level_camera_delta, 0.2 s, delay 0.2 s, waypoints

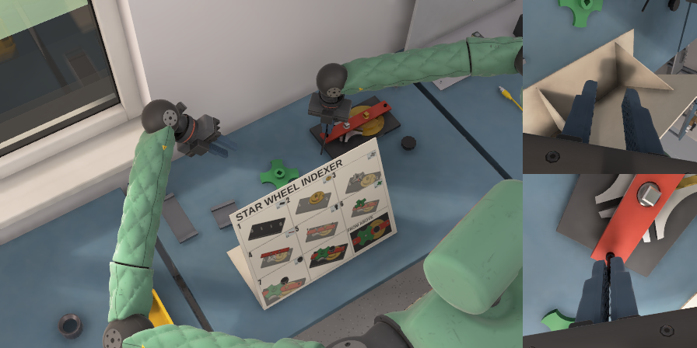R 169 1569 1165, 0 100 0, 96 0 -27, 4. L -99 1398 976, 71 70 7, 70 -71 9, 26. Base. Camera 1647, -1 84 54, 100 1 0

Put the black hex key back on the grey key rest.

R490460500500500500496 L501500500500500500500 B500500500
